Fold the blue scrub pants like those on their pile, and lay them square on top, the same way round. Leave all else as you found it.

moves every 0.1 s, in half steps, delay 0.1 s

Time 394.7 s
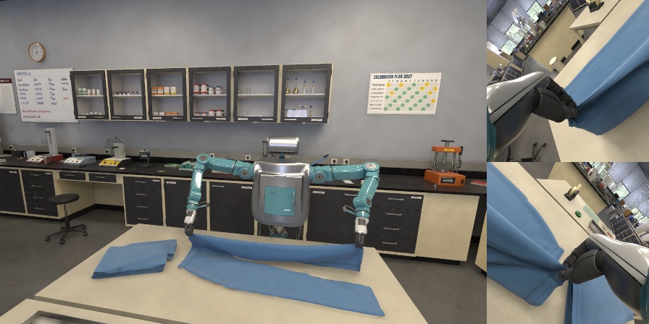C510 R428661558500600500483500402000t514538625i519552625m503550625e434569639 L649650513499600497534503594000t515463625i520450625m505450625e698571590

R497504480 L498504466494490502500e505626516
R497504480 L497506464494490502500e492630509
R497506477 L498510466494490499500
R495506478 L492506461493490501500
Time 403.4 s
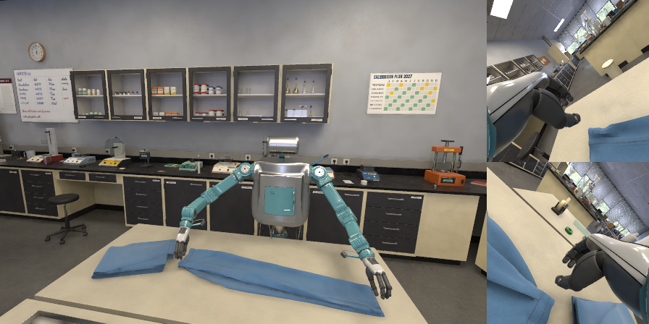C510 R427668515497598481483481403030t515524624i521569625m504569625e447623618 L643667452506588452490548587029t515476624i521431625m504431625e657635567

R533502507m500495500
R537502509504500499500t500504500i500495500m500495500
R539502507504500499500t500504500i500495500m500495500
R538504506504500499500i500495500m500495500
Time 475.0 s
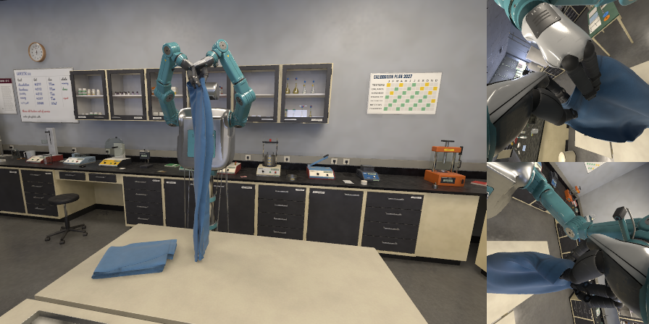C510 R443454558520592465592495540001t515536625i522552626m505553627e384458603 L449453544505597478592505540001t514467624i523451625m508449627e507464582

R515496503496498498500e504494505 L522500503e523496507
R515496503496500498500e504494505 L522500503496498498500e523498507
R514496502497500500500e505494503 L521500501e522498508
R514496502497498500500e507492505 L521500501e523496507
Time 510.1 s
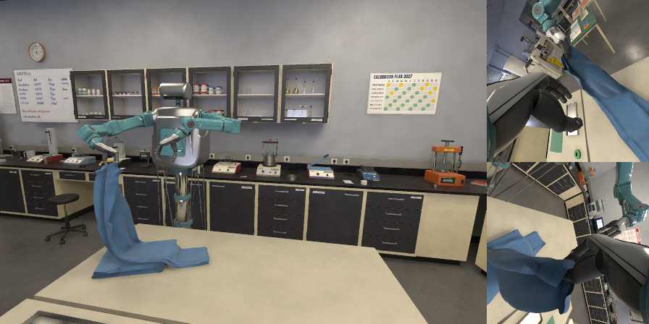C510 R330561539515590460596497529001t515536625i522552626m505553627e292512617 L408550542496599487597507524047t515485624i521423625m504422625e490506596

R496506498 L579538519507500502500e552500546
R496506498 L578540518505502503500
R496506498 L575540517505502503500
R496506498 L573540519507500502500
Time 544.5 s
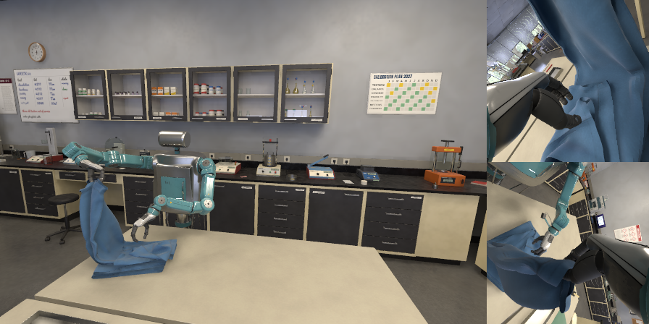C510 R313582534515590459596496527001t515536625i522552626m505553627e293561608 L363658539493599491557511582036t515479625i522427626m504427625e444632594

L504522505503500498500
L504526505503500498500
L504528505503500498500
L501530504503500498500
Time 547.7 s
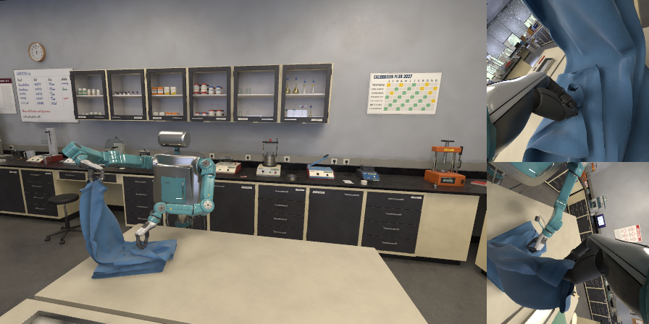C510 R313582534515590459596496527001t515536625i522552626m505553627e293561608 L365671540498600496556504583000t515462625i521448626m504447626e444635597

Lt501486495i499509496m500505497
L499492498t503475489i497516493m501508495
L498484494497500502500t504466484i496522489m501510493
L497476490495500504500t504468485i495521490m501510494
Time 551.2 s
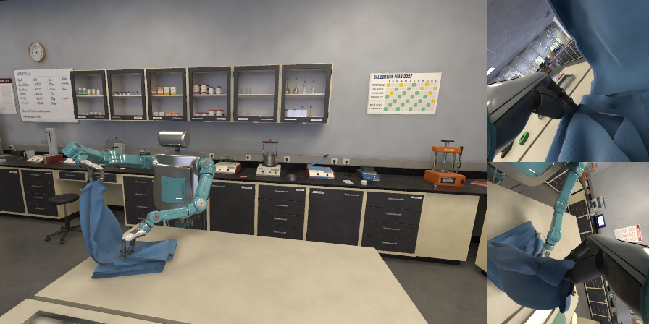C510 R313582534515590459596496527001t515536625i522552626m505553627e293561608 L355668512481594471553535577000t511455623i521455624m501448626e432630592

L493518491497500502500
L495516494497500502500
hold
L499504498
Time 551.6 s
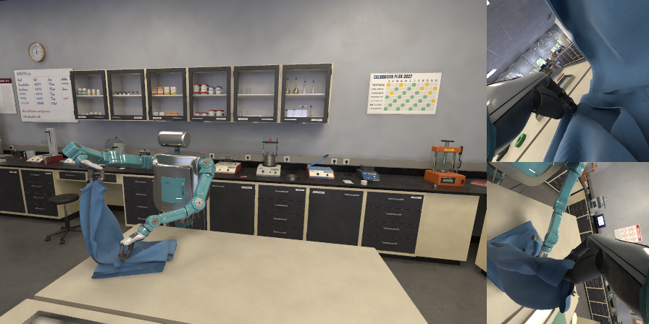C510 R313582534515590459596496527001t515536625i522552626m505553627e293561608 L353672510479593470553537577000t511455623i521455624m501448626e430629592

hold
hold
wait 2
Lt506480491i499510495m504508496
Lt505500498i500494500m503497498
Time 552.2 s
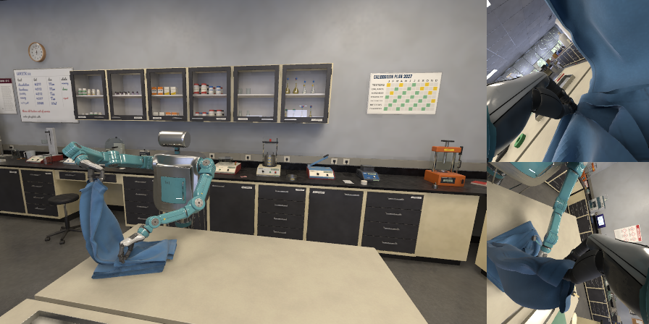C510 R313582534515590459596496527001t515536625i522552626m505553627e293561608 L353672510479593469553537577000t511455623i521455624m501448626e429629592

Lt505517501i501479502m502487500
Lt505520502i501475502m501485499
Lt508526502i502474502m501485499
Lt503515500i501486500m501491499
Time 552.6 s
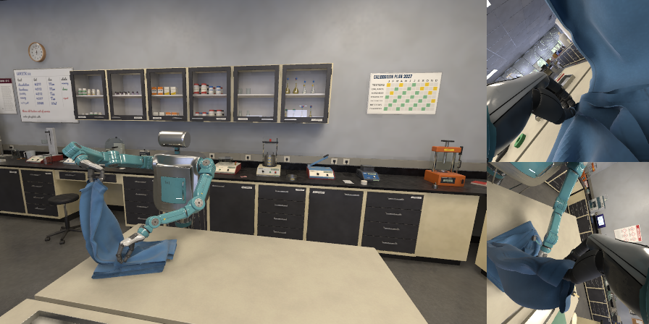C510 R313582534515590459596496527001t515536625i522552626m505553627e293561608 L353672510479593469552537577019t514469624i520436625m504434626e429629592

Lt501507500i501496500m500497500
hold
L498500497m500501500
L495500491498500501500i500501500m500501500
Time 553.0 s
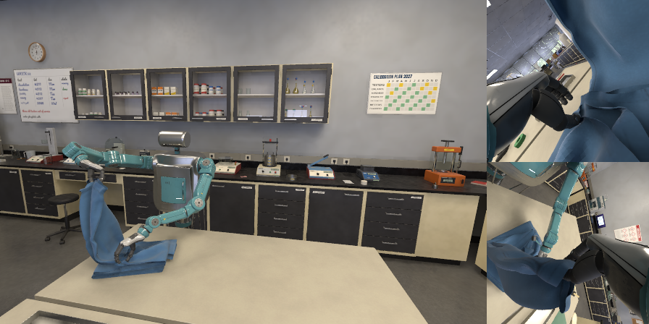C510 R313582534515590459596496527001t515536625i522552626m505553627e293561608 L353672510479593469552537577035t515478624i521428625m504428625e429629592

L493500488
L493500488498500501500
L493498488497500502500t500499500
L494498489495500504500
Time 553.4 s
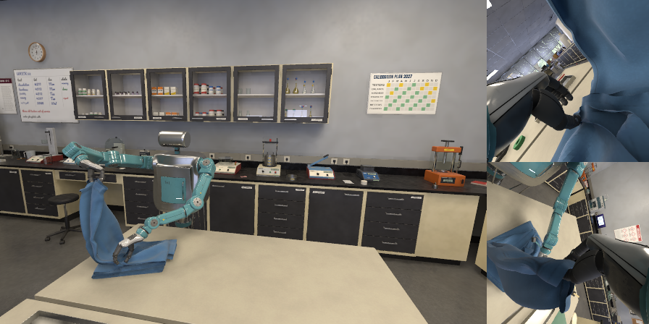C510 R313582534515590459596496527001t515536625i522552626m505553627e293561608 L352672508478592469552538576035t515479624i521429625m504429625e427628591

L495500491
L497500492496500501500t500499500
L495498494496500501500t500499500
L498498497497500502500t500499500
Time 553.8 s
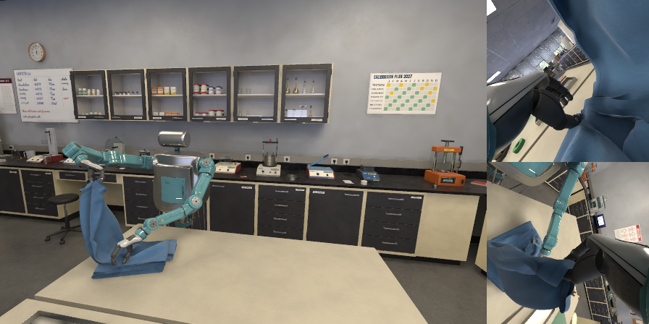C510 R313582534515590459596496527001t515536625i522552626m505553627e293561608 L351672505477591466552542575034t515478624i521429625m504429625e425627591

L500488500
L504478505
L505466509502500499500
L508456514
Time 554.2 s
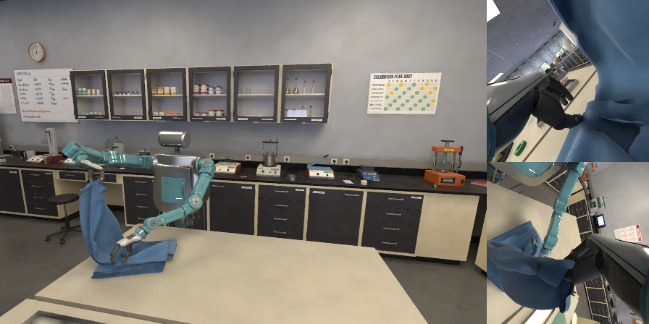C510 R313582534515590459596496527001t515536625i522552626m505553627e293561608 L351669505476590465551543574034t515478624i521429625m504429625e426627591

L511452517503500498500e534496491
L512456519506504495500e533492487
L513462523508508494500e532490485
L515468529509510493500
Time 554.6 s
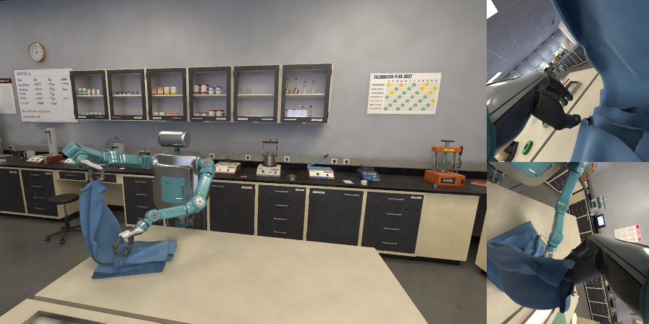C510 R313582534515590459596496527001t515536625i522552626m505553627e293561608 L353659509478592468554539575034t515478624i521429625m504429625e434627589

L520470532511512491500
L523470538511512491500
L523474543511512491500
L525478544509510493500
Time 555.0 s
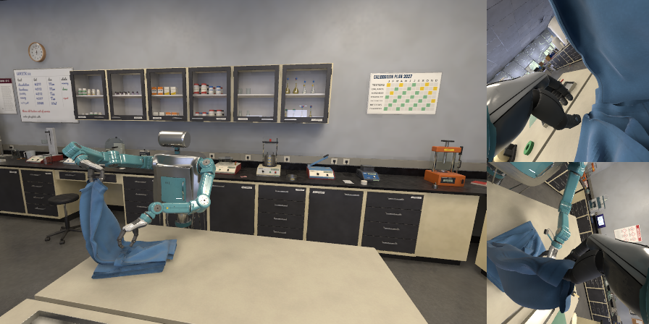C510 R313582534515590459596496527001t515536625i522552626m505553627e293561608 L358653517481595476562530573034t515478624i521429625m504429625e442625587

L523480543509510493500
L523484543508510494500
L521486539509508495500
L521488537508506497500
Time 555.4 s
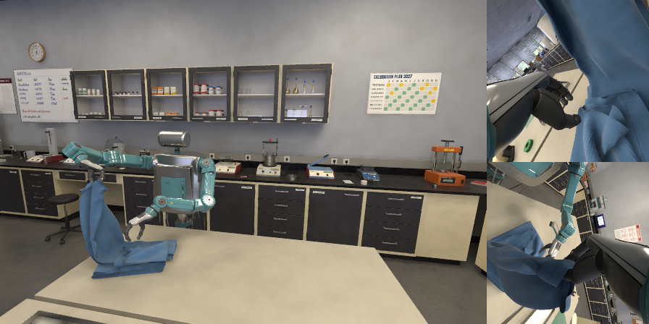C510 R313582534515590459596496527001t515536625i522552626m505553627e293561608 L363649527484597483568523570034t515478624i521429625m504429625e449625587

L514492524505504496500
hold
hold
hold
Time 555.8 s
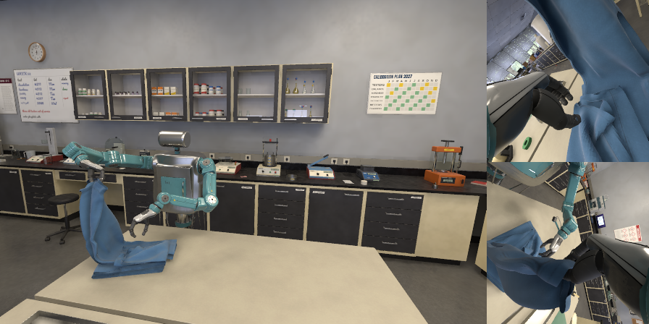C510 R313582534515590459596496527001t515536625i522551626m505553627e293561608 L365648531486598486570520569034t515478624i521429625m504429625e451625587

L500498500
L500502503
L495514509500496500500
L490526516500492500500
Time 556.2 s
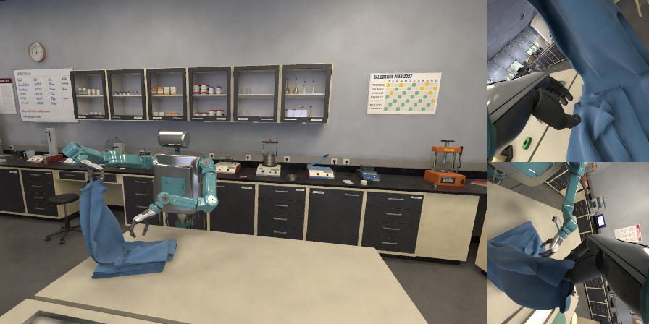C510 R313582534515590459596496527001t515536625i522551626m505553627e293561608 L365648531486598486570520569034t515478624i521429625m504429625e451625587

L485534520500490500500
L485538522500488500500
L485542522500486500500
L486542521500484500500
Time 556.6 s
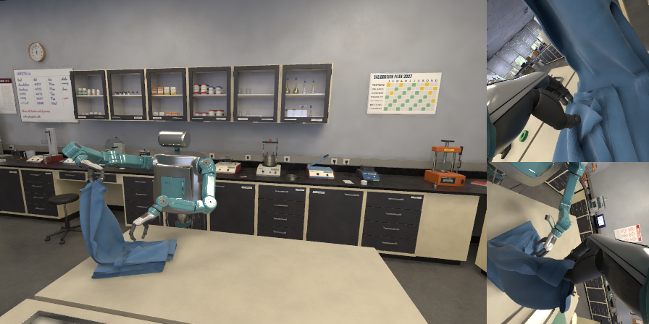C510 R313582534515590459596496527001t515536625i522551626m505553627e293561608 L362656535487598485564520574034t515478624i521429625m504429625e448629591

L490540516500484500500
L491540512500486500500
L493538508
L495534504500496500500
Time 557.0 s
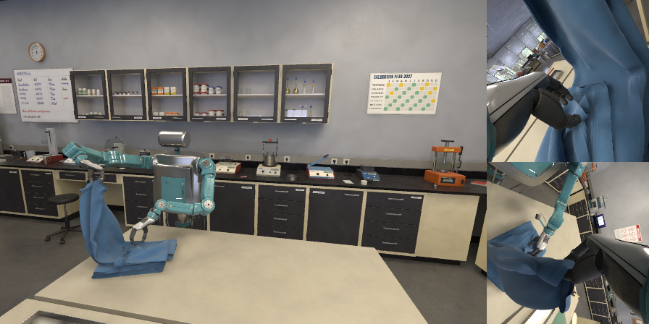C510 R313582534515590459596496527001t515536625i522551626m505553627e293561608 L360664538489598484556519581034t515478624i521429625m504429625e445634596

L497530502
L498524501
L498520501
L500516500
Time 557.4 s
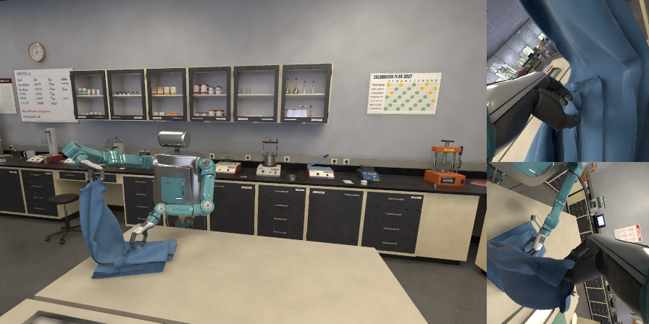C510 R313582534515590459596496527001t515536625i522551626m505553627e293561608 L359671539489598484555519581034t515478624i521429625m504429625e443637599

hold
hold
hold
L502500499t500496500i500503500m500504500
L505500496502500499500t500495500i500505500m500505500
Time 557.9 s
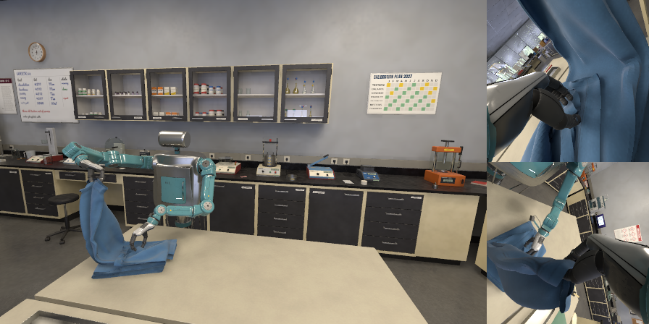C510 R313582534515590459596496527001t515536625i522551626m505553627e293561608 L359672539489598484555519581033t515477624i521429625m504430625e443637599

Lm500505500
L505498496502500499500t500496500i500505500m500505500
L503500498502500499500t500496500i500505500m500505500
L500500497503500498500t500496500i500505500m500505500
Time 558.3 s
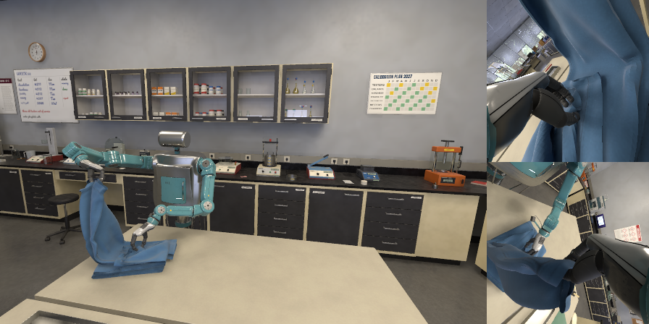C510 R313582534515590459596496527001t515536625i522551626m505553627e293561608 L360672538490598485555518581021t515472624i521435625m504436625e444636598

Lt500496500i500505500m500505500
L499500498502500499500t500496500i500505500m500505500
L500500500502500499500t500496500i500505500m500505500
L500500500t499496500i500505500m500506500
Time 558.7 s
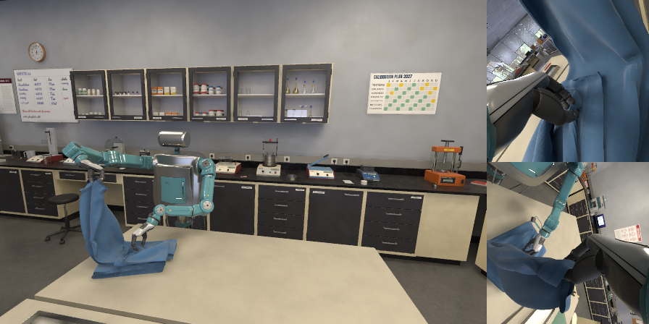C510 R313582534515590459596496527001t515536625i522551626m505553627e293561608 L360672538491599487556516582012t516468624i521440625m504441626e443636598

L499500498502500499500t499496500i500505500m500506500
Lt500495500i500505500m500506500
L500502500502500499500t500495500i500506500m500506500
L500502500502500499500t500495500i500506500m500506500
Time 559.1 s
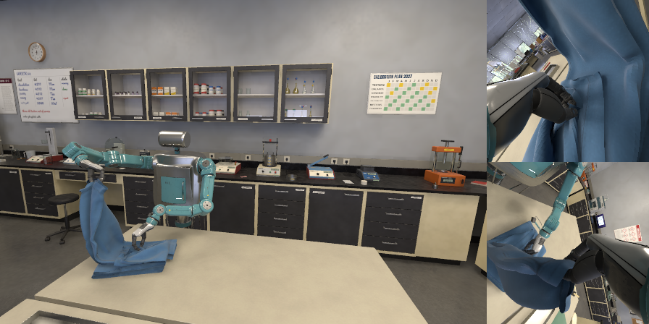C510 R313582534515590459596496527001t515536625i522551626m505553627e293561608 L360672538492599488556515582001t515463625i522446626m504448626e442635597

L498494501502498499500t500494499i500507498e499492493
L498488501502496499500t500494499i499505498m500503498
L498486501502494499500t501484495i499509496m501507496
L496484501502494499500t503473489i498515493m501511494
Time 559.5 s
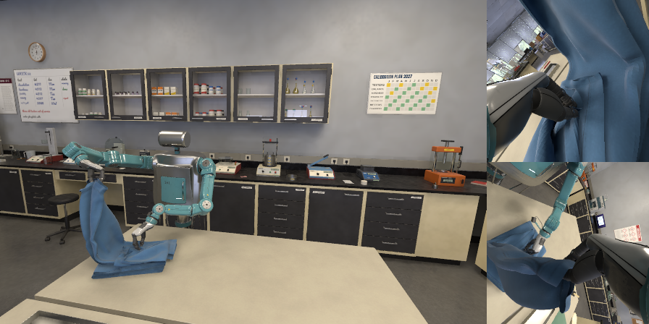C510 R313582534515590459596496527001t515536625i522551626m505553627e293561608 L360670538493599489554513583000t514465626i521451625m504450626e442634596

L494482502502492499500t504465484i497520490m501513493
L494484502502492499500
L492488503500490500500
L488490504500486500500
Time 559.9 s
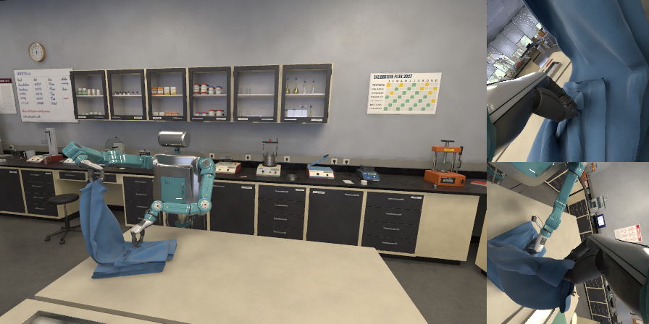C510 R313582534515590459596496527001t515536625i522551626m505553627e293561608 L359667538494599489550512586000t515464626i521451625m507450627e440634595

L485494507500482497500
L481496508499480496500
L478498507498478494500
L475498510498478494500
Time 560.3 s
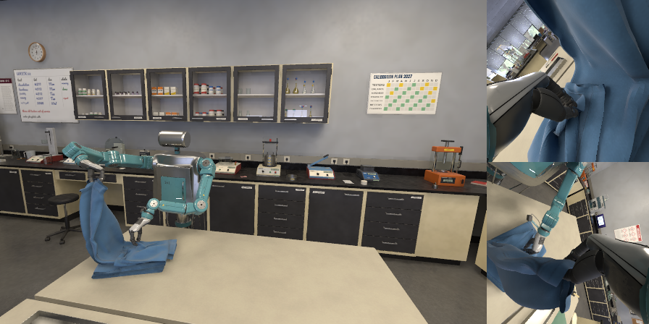C510 R313582534515590459596496527001t515536625i522551626m505553627e293561608 L356666539497599489538512592000t515464626i522451625m508450627e434634596

L476498511499478496500
L477500510498478497500
L481502508499480496500e463490501
L482506506499482496500e466486496
